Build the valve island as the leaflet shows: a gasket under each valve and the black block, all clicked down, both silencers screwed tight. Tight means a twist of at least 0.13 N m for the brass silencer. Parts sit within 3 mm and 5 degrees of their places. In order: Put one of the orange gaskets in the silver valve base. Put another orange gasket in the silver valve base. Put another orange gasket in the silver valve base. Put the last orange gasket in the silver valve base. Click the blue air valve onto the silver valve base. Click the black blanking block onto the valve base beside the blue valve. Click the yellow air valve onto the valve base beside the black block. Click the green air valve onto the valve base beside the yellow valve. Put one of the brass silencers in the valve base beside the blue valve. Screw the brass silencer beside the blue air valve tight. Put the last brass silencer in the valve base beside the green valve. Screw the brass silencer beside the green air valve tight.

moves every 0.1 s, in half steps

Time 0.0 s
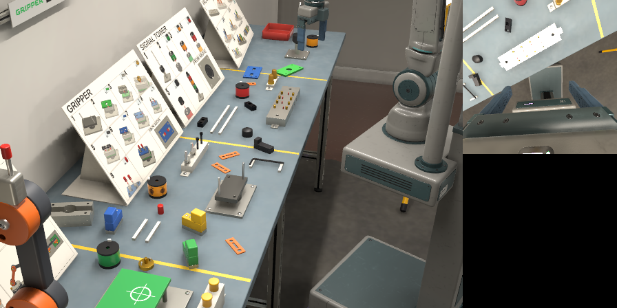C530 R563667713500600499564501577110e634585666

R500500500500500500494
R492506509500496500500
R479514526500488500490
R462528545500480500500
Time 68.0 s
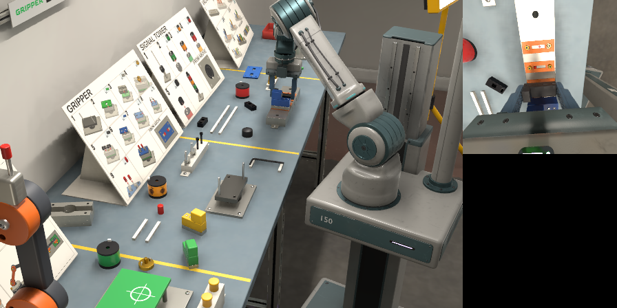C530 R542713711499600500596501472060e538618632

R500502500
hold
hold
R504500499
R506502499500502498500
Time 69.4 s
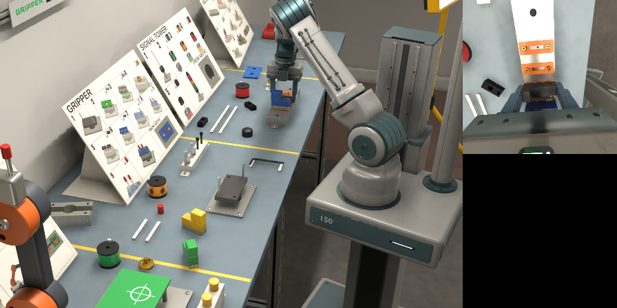C530 R542716711499600500596501473060e538618633

R500510498500506500500
R500512498
R500514498500502500500
hold
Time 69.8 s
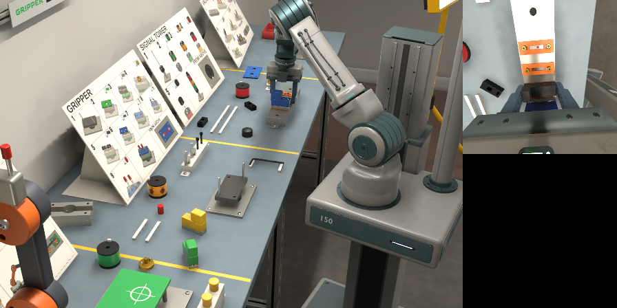C530 R542717711499600500596501473060e537619633

R500516498
hold
hold
R500510500
R500504500
R500500500
R500496500
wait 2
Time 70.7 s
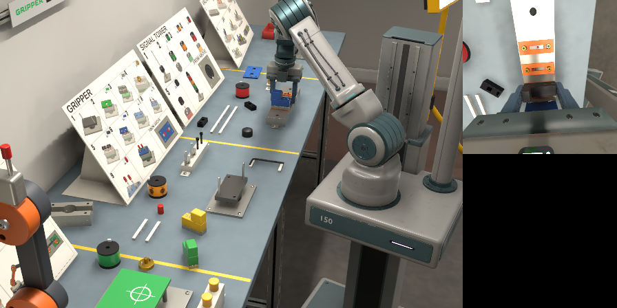C530 R542717711499600500596501473060e538619633

R500496500500502500514
hold
hold
hold
R500486498
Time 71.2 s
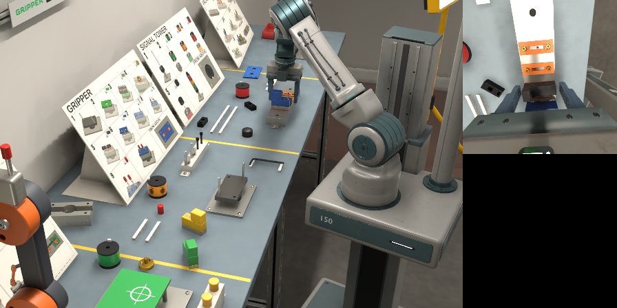C530 R542716711499600500596501472074e538619632

R499460496
R499432494500490500500
R498414488500472500500
R490418467500454500500e522454455
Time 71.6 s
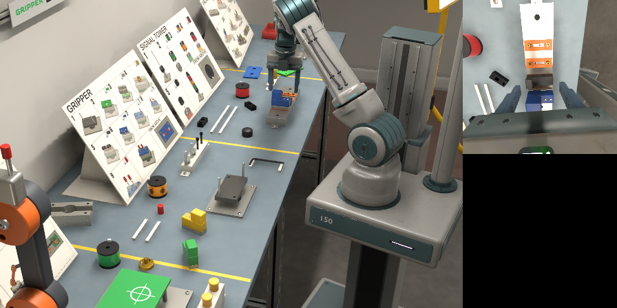C530 R542704710499600500598501480074e541613628

R476438435500442500500
R462464407500440500500
R457484392500446500500
R457496388498450500500
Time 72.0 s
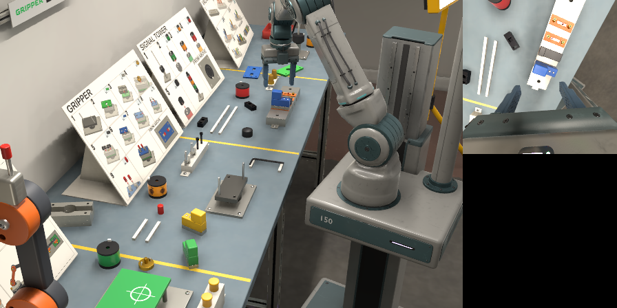C530 R536695694499600501598501520074e546602613

R455502388498452498500
R455502392500452498500
R455502392500450500500
R458502394500450500500
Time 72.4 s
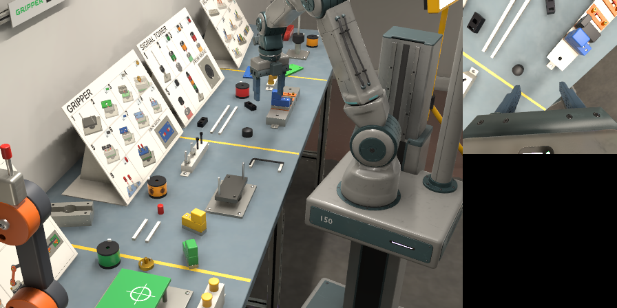C530 R527696671499600500585501552074e553594599

R458500396498452500500
R458500396498452500500
R460502394500452500500
R461504391500452500500
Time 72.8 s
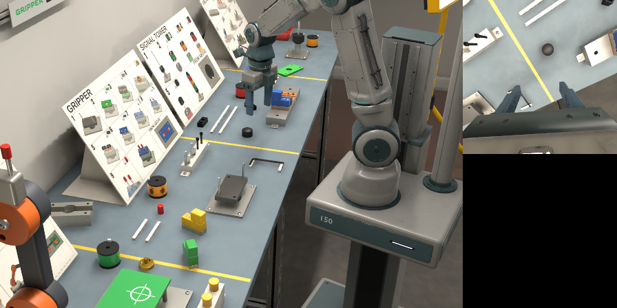C530 R518696650499600500562501578074e562589590

R461504389500452500500
R459504392498452500504
R455504392498452500500
R453504393500450498497
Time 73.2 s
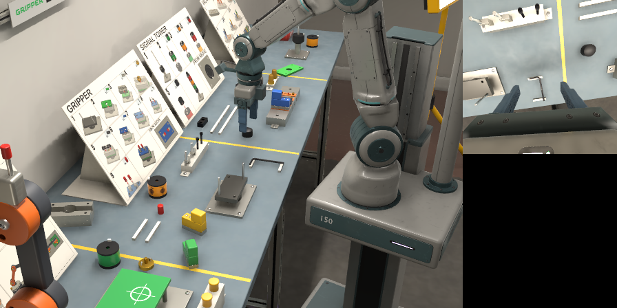C530 R509697628499600499532501595078e568588585

R454502393500450500500
R455502392500452500500
R457504390498452500500
R457506390498452500500
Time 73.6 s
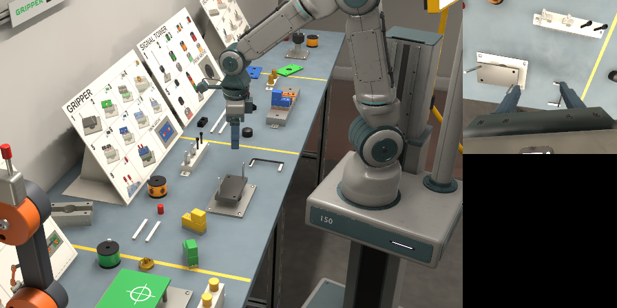C530 R501697609500600500502500600075e567588581

R455506392498452500500
R458504396500452500500
R456502394500450500500
R457500392500450500500
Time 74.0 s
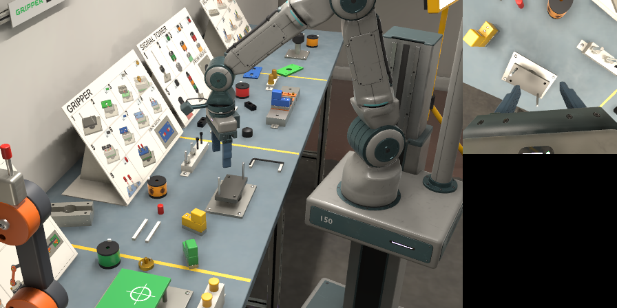C530 R491698584500600500463500593075e563589576

R457500390498452500500
R457502392498452500500
R455502392500452500500
R457506398500454500504
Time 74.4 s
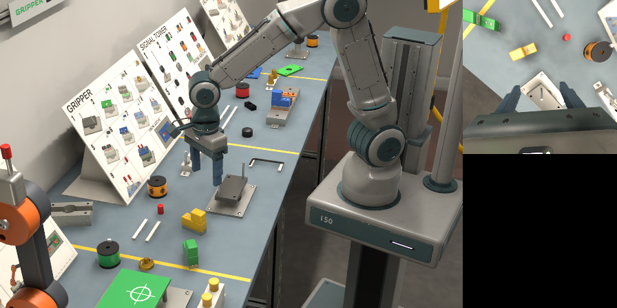C530 R482699562501600500433501575075e555592570

R460514408498456500500
R471524430498466500497
R484530460
R493528485500496502500
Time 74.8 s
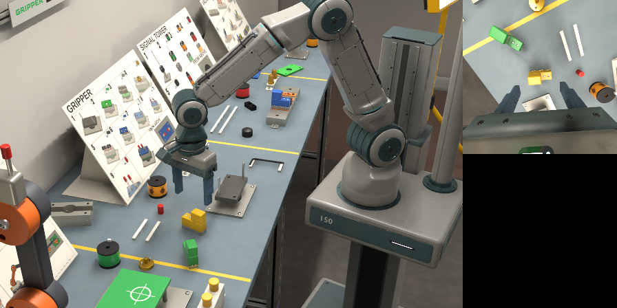C530 R475702547501600500418501557076e547596564

hold
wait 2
R500500500
hold
hold
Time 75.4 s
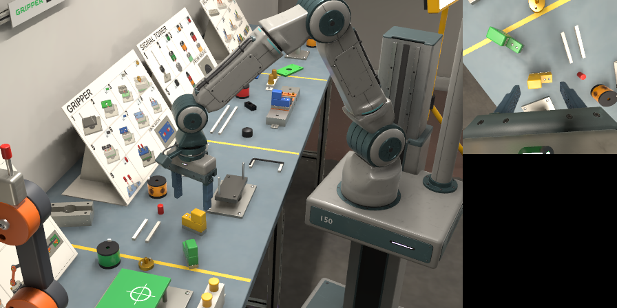C530 R475705546500600500418500557076e546597563

R502524502
R503548506500498498500
R503566506
R501568504
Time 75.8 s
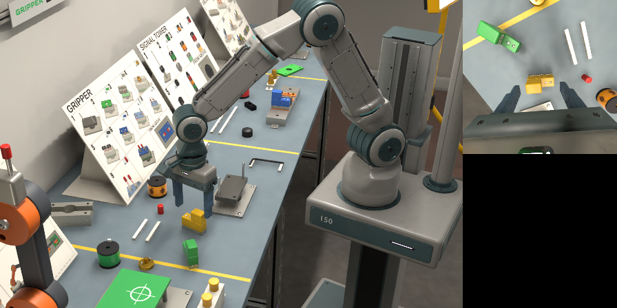C530 R475713547501600500418501557076e542599562

R500560502
R500548500
R500526500
hold
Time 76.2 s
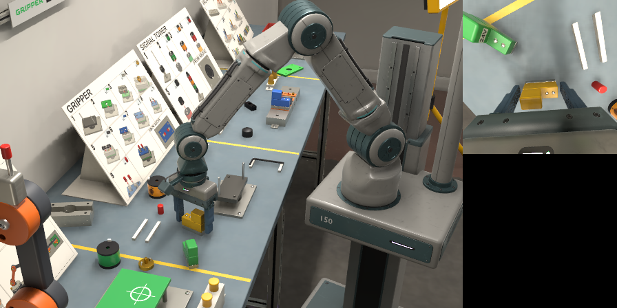C530 R475723547501600500417501556076e537603561

hold
R500500500498500500460
R500500500498500500460
R500500500500500500460
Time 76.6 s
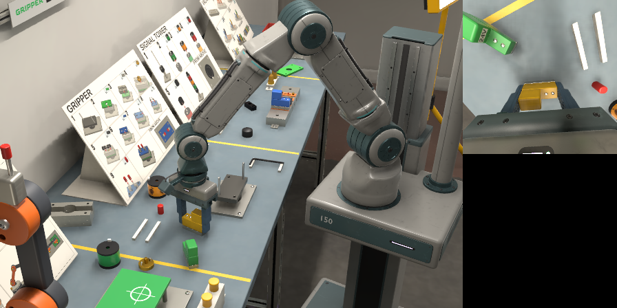C530 R475723547501600499418501557060e537603561

R500500500500500500490
R500500500500500500490
R500500500500500500490
hold
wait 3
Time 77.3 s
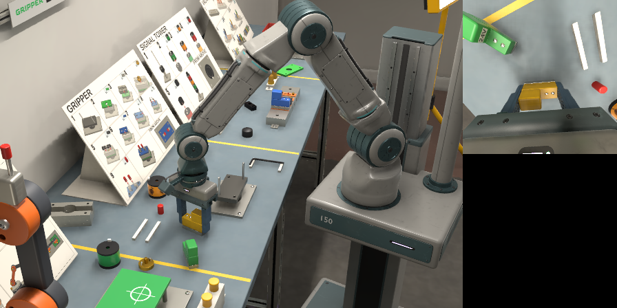C530 R475723547501600499418501557060e537603561

R500476500
R500448502500502500500
R501414504500512500500
R504398511500524500500
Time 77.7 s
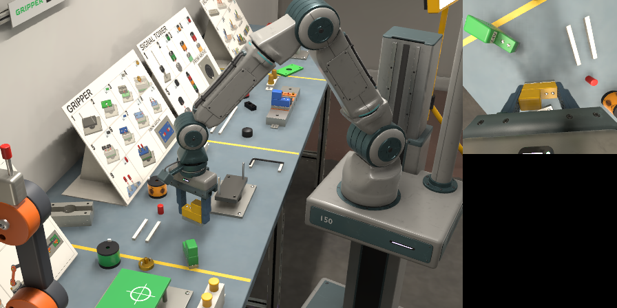C530 R475714548501600499419501559060e542599563

R513400534500542500500
R524418561500554500500
R535450589500556498500
R542478606500552498500
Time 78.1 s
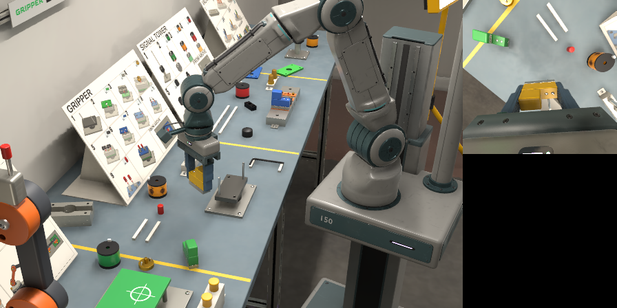C530 R480697559500600499443501582060e555592569

R546494614502550500500
R546496614502548500500
R545498612502548500500
R543500610500548498500
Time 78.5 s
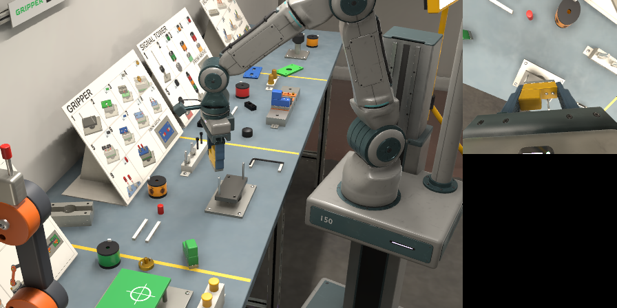C530 R490696582500600499475501597060e563589576

R543500608500548498500
R545500608500548500500
R543500608502546500500
R543498608502546500500
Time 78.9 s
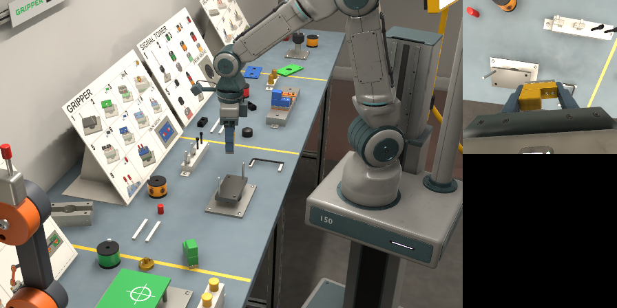C530 R499696604500600498509502600060e567588581

R541496608502548500500
R545496610500548500500
R545498608500546500500
R543500608500546498500
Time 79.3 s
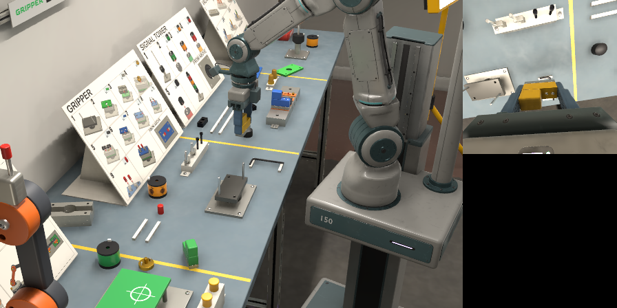C530 R508696626499600498542502591060e567588585

R540500606502548498500
R541500608502548500500
R541498608502548500500
R541498608500548500500
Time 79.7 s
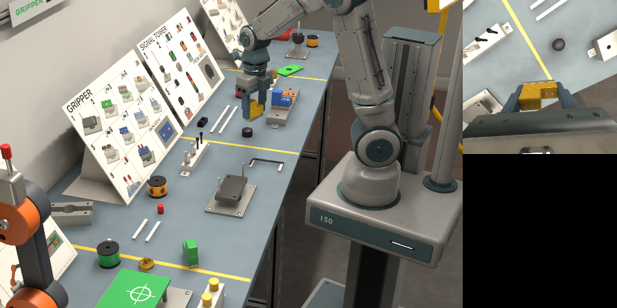C530 R517696648500600499570501572060e561590589

R541498608500548500500
R543498610502546500500
R545498610502546500500
R545498610502546500500
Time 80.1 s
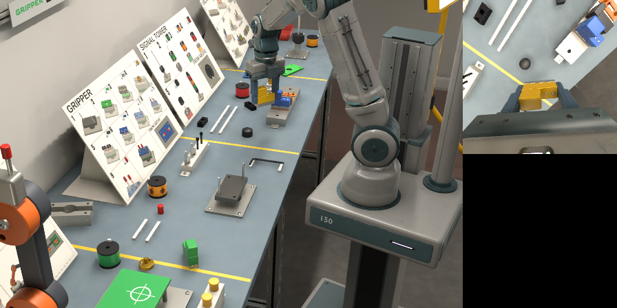C530 R525695670500600499590501544060e551594598

R545498610500548500500
R545498610500548500500
R545500612502548500500
R544502614502548500500
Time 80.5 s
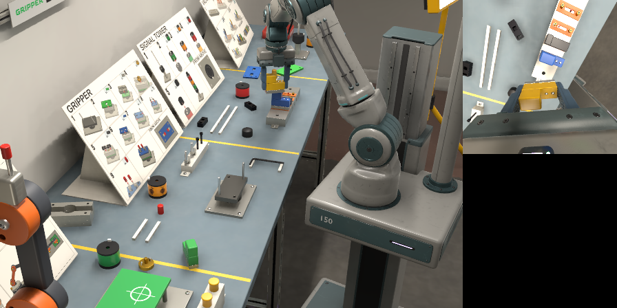C530 R535695693500600499599501512060e543603613

R543504612502548500500
R543512608500548500500
R538532593500540500500
R530554572502530500500
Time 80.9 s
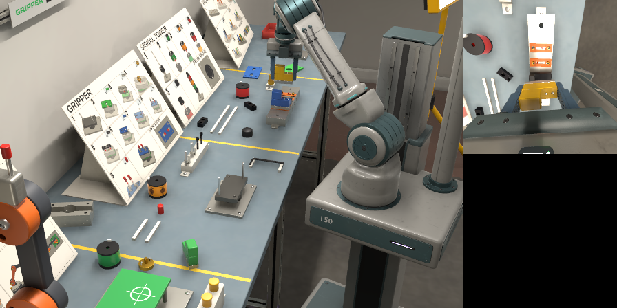C530 R543698714500600499598500479060e540615631

R516564542502516500500
R507558517
R503542504
R500528498
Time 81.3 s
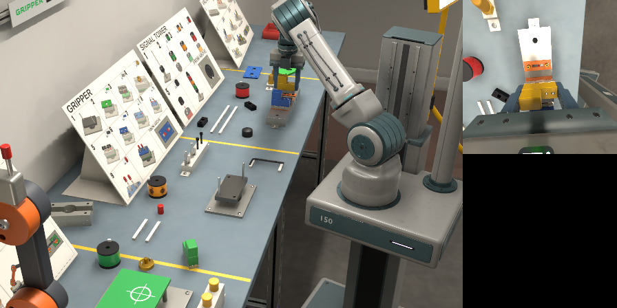C530 R546710720500600500596500472060e539622638

R497516496
R497510496
hold
hold
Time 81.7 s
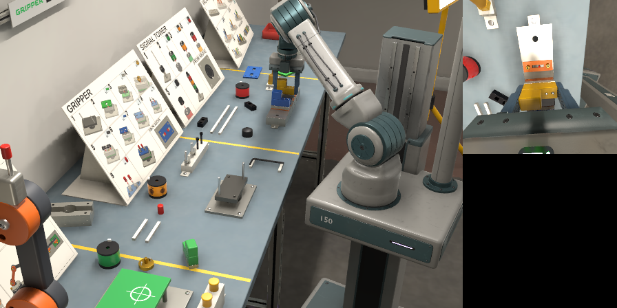C530 R545713720500600500596500472060e539623638

hold
R500502500500500502500
R498508500
R498510500500498502500
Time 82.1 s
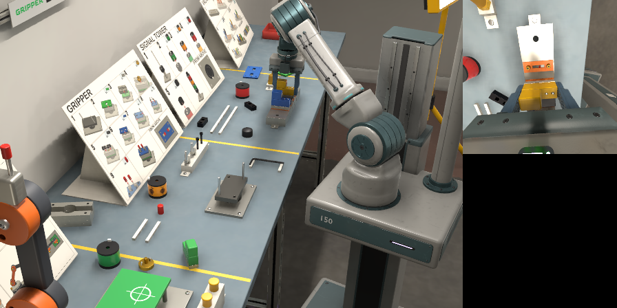C530 R545714720499600500596501472060e539623638

R500508500
R500510498500500500500
R498512498500506500500
R500516498500504500500
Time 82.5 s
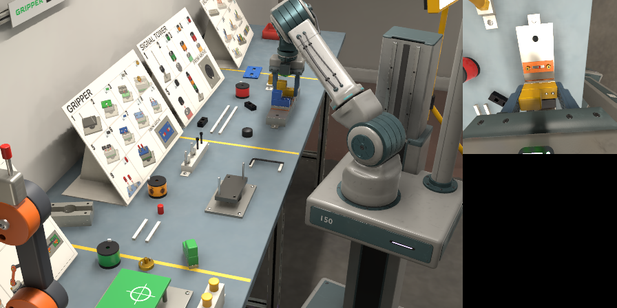C530 R545714720499600501596501471060e539623638

R500518498500500500500
hold
hold
R500506498498498500500
R500504498
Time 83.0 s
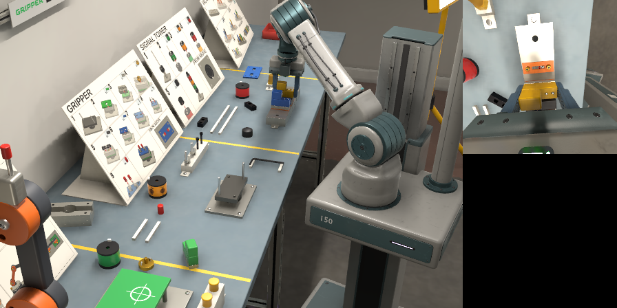C530 R545715720499600501596502471060e539624639

R498500498
R498496498
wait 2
R500496498500498500514
hold
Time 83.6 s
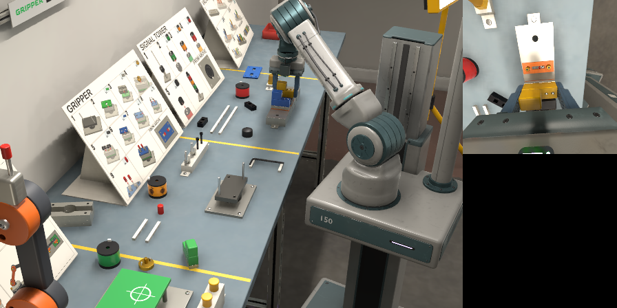C530 R545715720499600500596501472071e539623639

R500498500
hold
R500490500
R500468498
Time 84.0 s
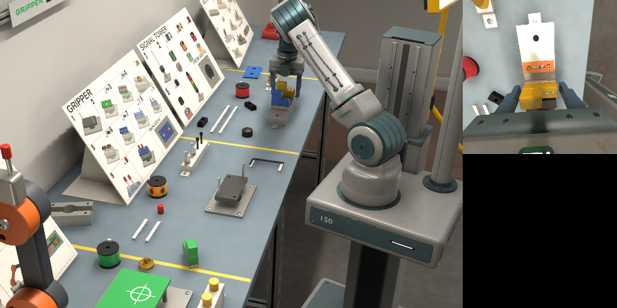C530 R545714720499600500596501472074e539623638

R500448500
R500438500
R495442485500494500500
R485452454500482500500
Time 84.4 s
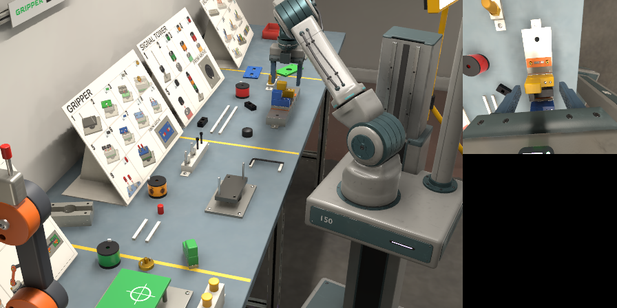C530 R544703719498600500596502474074e541618635

R475468423500470500500
R469482400500466498500
R465494389500466498500
R462498385500466500500
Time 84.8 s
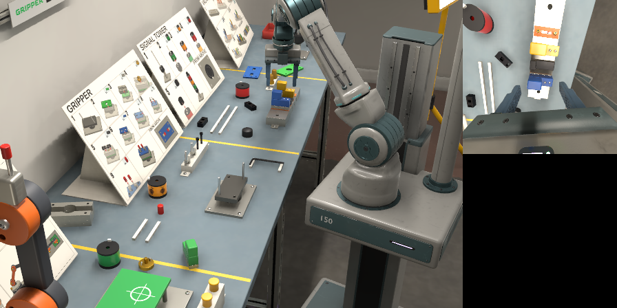C530 R539699700499600501600501495074e542607619

R462500385498466500500
R462500385498466500500
R462502385500466498500
R464502385500466500500
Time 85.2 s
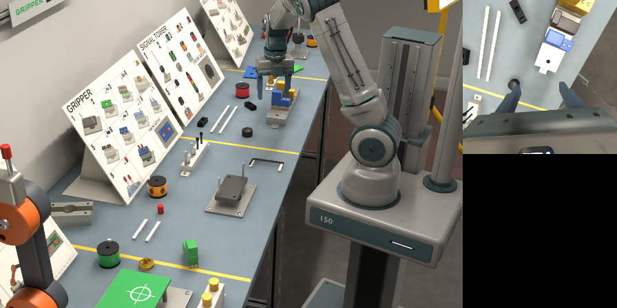C530 R531699677499600500598501520074e548597602

R463502387500466500500
R461500389498466500500
R461500387498466498500
R461500387500466498500
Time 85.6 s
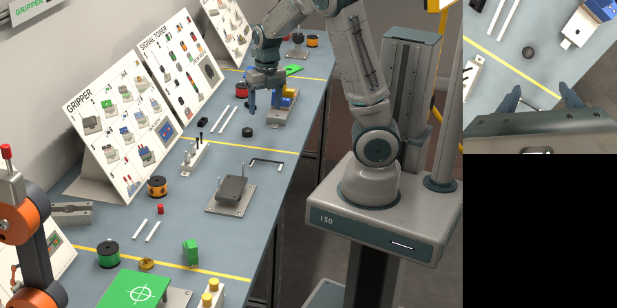C530 R523699654499600500590501543074e559591591

R461502387500466500500
R459502388498466500500
R459500388498466500500
R461498387500466500500
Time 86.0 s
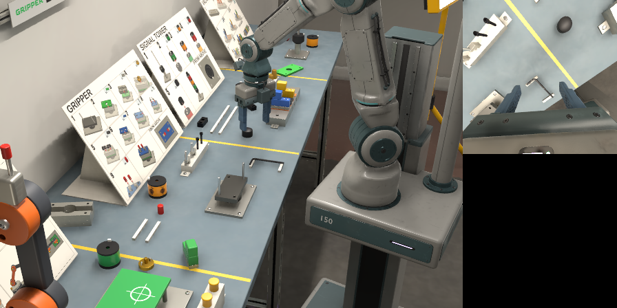C530 R515699631499600500577501564074e567588585

R463498389500466500500
R461498391498466500500
R457498392498468500500
R457500390500466500500
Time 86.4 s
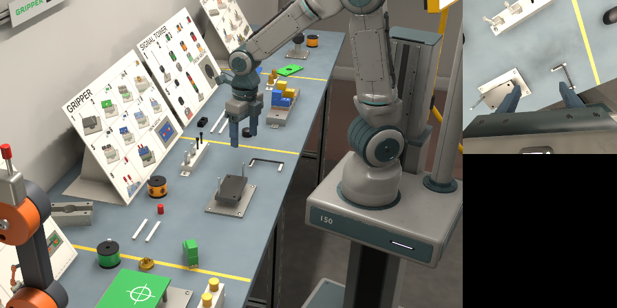C530 R506699609499600500560501580074e571587581

R458500386500466500504
R458500384498466500500
R460498383498466500500
R463500387500466500500
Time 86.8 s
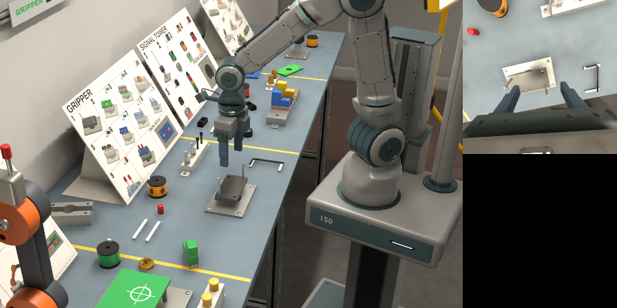C530 R498699585499600500539501592078e568588576

R465502387500466500500
R463502389498466500500
R463500389498466500500
R465498389498466500503
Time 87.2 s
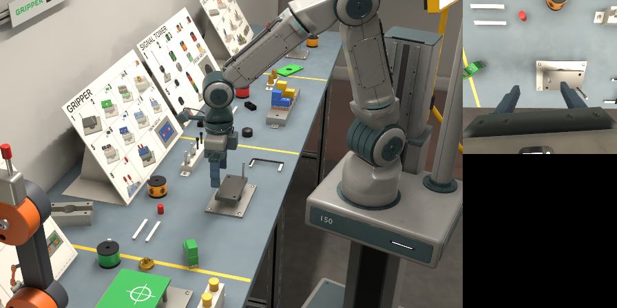C530 R490699563500600500515500599078e562590569

R467500386500466500500
R464500385500466500495
R464502385500466500500
R463502387498466500500
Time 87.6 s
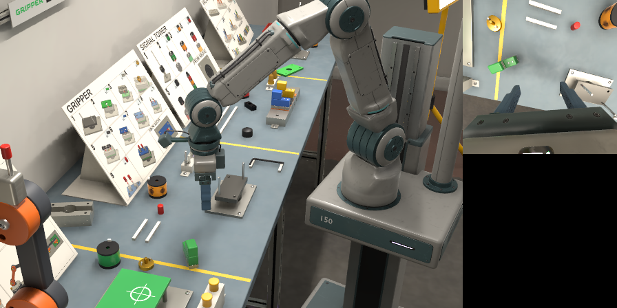C530 R483699539500600500491500600076e554594559

R464506395498466500500
R468512404498468500500
R476522427500476502500
R486532458
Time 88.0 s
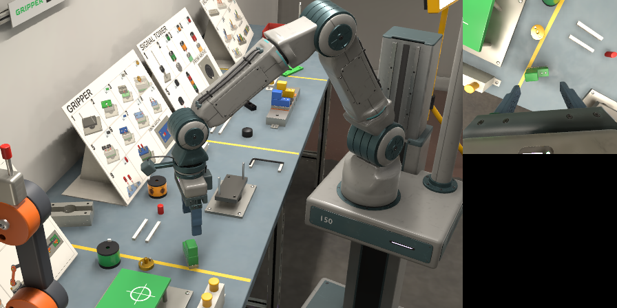C530 R476702520500600500470500595076e547600550

R493528485
R497516496
hold
hold
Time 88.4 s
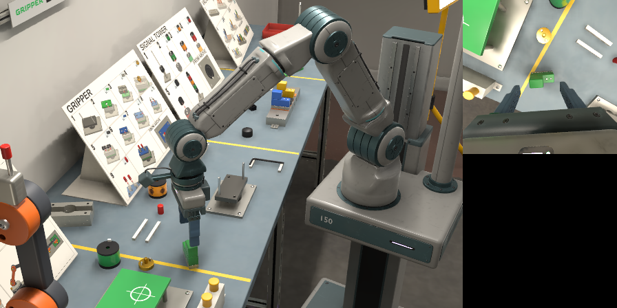C530 R475705517500600500469500595076e545602548

hold
R499522506498502498500
R498546511
R498564509500502498500
